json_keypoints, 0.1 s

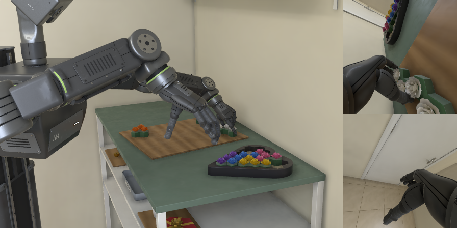R 524 -218 308, 0 0 -100, 100 0 0, 81, tips 13 -10 103, 18 89 104, 3 89 105, -11 90 102, -24 88 86. L 499 657 30, 29 26 -92, -65 76 0, 44, tips 13 -1 105, 13 -79 106, 5 -37 53, -8 -34 48, -18 -33 44. Base. Camera 699 -1039 603, -24 93 -28, 97 24 -4
{"right": {"points": [524.6, -217.5, 428.4, 474.0, -217.6, 308.5, 574.6, -217.6, 308.3], "thumb": [12.5, -10.3, 103.3], "index": [17.7, 89.0, 104.3], "middle": [3.3, 89.5, 105.3], "ring": [-10.5, 89.9, 102.2], "little": [-23.7, 87.8, 85.8]}, "left": {"points": [463.3, 626.3, 140.9, 477.5, 681.6, 30.6, 519.6, 633.0, 30.3], "thumb": [12.9, -1.3, 104.8], "index": [12.8, -78.9, 106.2], "middle": [5.5, -37.5, 53.5], "ring": [-8.3, -34.3, 48.1], "little": [-17.7, -33.4, 43.6]}, "base": [0.0, 0.0, 0.000]}

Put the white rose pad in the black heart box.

{"right": {"points": [524.4, -217.6, 428.5, 473.9, -217.7, 308.5, 574.5, -217.6, 308.4]}, "left": {"points": [463.3, 626.0, 143.6, 482.3, 675.6, 33.2, 514.7, 638.2, 33.1], "thumb": [13.9, -23.6, 103.8], "index": [13.2, -61.5, 107.0], "middle": [5.5, -37.9, 52.6], "ring": [-8.9, -34.9, 47.2], "little": [-17.6, -33.9, 43.3]}, "base": [0.0, -0.1, 0.000]}
